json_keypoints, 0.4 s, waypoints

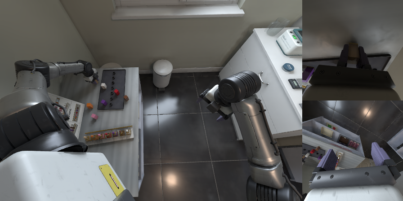R 493 18 382, 0 0 -100, 0 -100 0, 94. L 208 724 30, 0 0 -100, 82 57 0, 24. Base. Camera 198 45 856, 26 30 -92, 76 -65 0
{"right": {"points": [492.5, 18.4, 502.4, 492.6, 75.4, 382.3, 492.6, -38.6, 382.4]}, "left": {"points": [207.7, 724.0, 150.0, 225.5, 736.3, 30.0, 189.7, 711.5, 30.0]}, "base": [0.0, 0.0, 0.000]}

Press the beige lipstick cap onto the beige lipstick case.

{"right": {"points": [492.5, 18.5, 502.4, 492.6, 75.4, 382.4, 492.5, -38.6, 382.4]}, "left": {"points": [205.6, 724.1, 199.9, 220.2, 734.3, 79.9, 190.9, 714.0, 79.9]}, "base": [0.1, -0.1, 0.000]}
